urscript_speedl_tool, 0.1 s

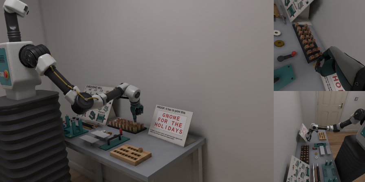R -51 485 1487, -3 100 -3, 14 3 99, 5, tips 15 33 124, 16 60 126, 7 45 63, -10 42 56, -22 41 51. Base. Camera 595, -2 20 98, 100 8 0

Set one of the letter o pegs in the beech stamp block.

speedl(in_tool([0.010, -0.272, 0.005, 0.04, 0.01, -1.00]), a=5)
rq_move(255)
set_thumb([0.000, 0.000, 0.000])
set_index([0.000, 0.000, 0.000])
set_middle([0.000, 0.000, 0.000])
set_ring([0.000, 0.000, 0.000])
set_little([0.000, 0.000, 0.000])
set_base([0.000, 0.000, 0.00])
